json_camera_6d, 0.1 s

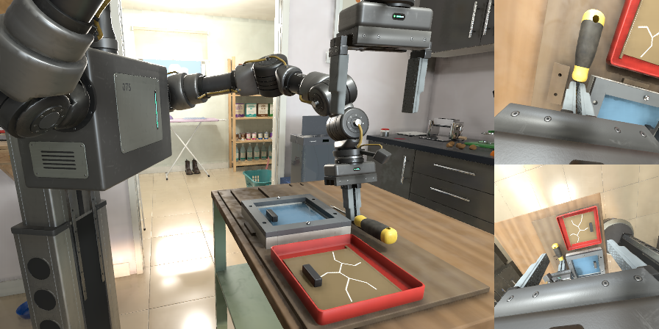R 178 -83 398, 0 97 24, -96 6 -27, 110. L 246 117 665, 7 100 1, -94 7 -32, 5. Base. Camera 1216, 0 -97 -23
{"right": {"position": [0.178, -0.083, 0.398], "rotation": [0.278, 0.228, -0.933, -0.961, 0.064, -0.270], "gripper": 0.110}, "left": {"position": [0.246, 0.117, 0.665], "rotation": [0.320, -0.014, -0.947, -0.945, 0.071, -0.320], "gripper": 0.005}, "base": [0.000, 0.000, 0.000]}

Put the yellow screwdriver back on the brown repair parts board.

{"right": {"position": [0.178, -0.083, 0.397], "rotation": [0.278, 0.229, -0.933, -0.961, 0.064, -0.270], "gripper": 0.110}, "left": {"position": [0.245, 0.119, 0.664], "rotation": [0.319, -0.016, -0.947, -0.945, 0.070, -0.320], "gripper": 0.000}, "base": [0.000, 0.000, 0.000]}
